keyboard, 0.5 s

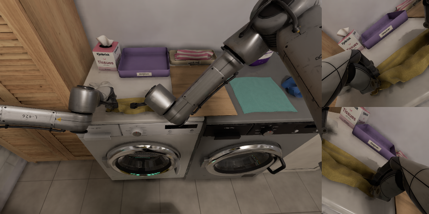R -21 532 468, 0 99 14, -1 -14 99, 0, tips 18 46 132, 25 61 135, 6 61 134, -11 60 131. L -219 530 467, 0 99 14, 1 14 -99, 0, tips 18 -45 133, 25 -60 135, 7 -60 135, -11 -58 131. Base. Head 0 49. Camera 548, 0 75 66, 100 0 0

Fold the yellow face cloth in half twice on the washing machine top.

R> w10 k2 z25 thumb -1 -10 1 index 0 3 0 middle 1 2 0 ring 0 3 0 L> d1 w9 k3 z18 thumb 0 7 1 index 0 -2 0 middle 0 -1 0 ring 0 -1 0
